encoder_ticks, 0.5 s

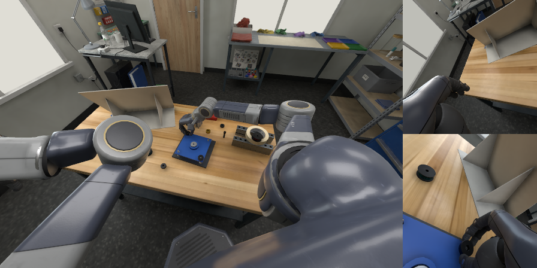R joints 54 77 -101 84 76 -41 2, 567 -219 866, 0 -1 -100, 86 52 0, 20, tips 15 28 124, 24 63 125, 6 63 125, -10 42 57, -22 42 51. L joints -38 95 64 110 -69 -100 -66, 468 274 1120, 0 0 -100, -100 -1 0, 96, tips 15 12 123, 21 -106 124, 4 -106 125, -13 -107 122, -28 -104 102. Torso joints 581. Base. Head -30 50. Camera 102 -40 1438, 56 -32 -76, -50 -87 0
2666,2920,897,3000,2911,1583,2065,20,15,28,124,24,63,125,6,63,125,-10,42,57,-22,42,51,1618,3133,2776,3304,1267,914,1298,96,15,12,123,21,-106,124,4,-106,125,-13,-107,122,-28,-104,102,581,0,0,2048,1710,2613

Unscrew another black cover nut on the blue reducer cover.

2560,2850,1080,2724,3240,1275,1259,6,16,45,119,22,54,122,6,55,122,-10,42,57,-21,42,51,1618,3133,2776,3303,1267,914,1299,96,15,12,123,21,-106,124,4,-106,125,-13,-107,122,-28,-104,102,580,0,0,2048,1710,2613
